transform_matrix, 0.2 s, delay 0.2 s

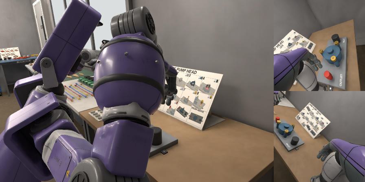R 332 -300 322, 0 0 -100, 91 42 0, 52, tips 15 13 124, 23 80 125, 6 81 125, -10 40 66. L 395 278 201, -2 -2 -100, -71 70 0, 46, tips 15 -16 124, 24 -77 126, 7 -77 125, -10 -40 66. Base. Camera 56 -718 517, 43 85 -30, 88 -47 -7
right matrix: -0.424 0.906 0.004 0.332 0.906 0.424 0.000 -0.300 -0.002 0.004 -1.000 0.322; gripper: 0.052; thumb: 0.015 0.013 0.124; index: 0.023 0.080 0.125; middle: 0.006 0.081 0.125; ring: -0.010 0.040 0.066
left matrix: -0.702 -0.712 -0.015 0.395 -0.712 0.702 -0.020 0.278 0.025 -0.003 -1.000 0.201; gripper: 0.046; thumb: 0.015 -0.016 0.124; index: 0.024 -0.077 0.126; middle: 0.007 -0.077 0.125; ring: -0.010 -0.040 0.066
base: 0.000 0.000 0.000

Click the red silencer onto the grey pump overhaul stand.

done
